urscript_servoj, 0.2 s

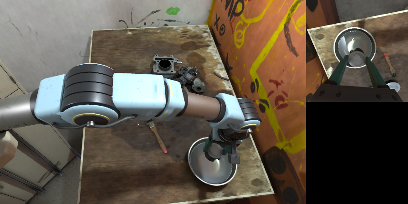R joints 50 65 7 52 -7 64 -74, 645 -660 135, 0 1 -100, -50 87 1, 54. Torso joints 705. Camera 297 -642 822, 44 33 -83, 63 -78 3
servoj([0.8807, 1.1316, 0.1224, 0.9013, -0.1204, 1.1193, -1.2965])
rq_move(84)
set_torso([0.705])

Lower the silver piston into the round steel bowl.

servoj([0.8937, 1.1697, 0.1204, 0.8648, -0.1237, 1.1128, -1.3118])
rq_move(118)
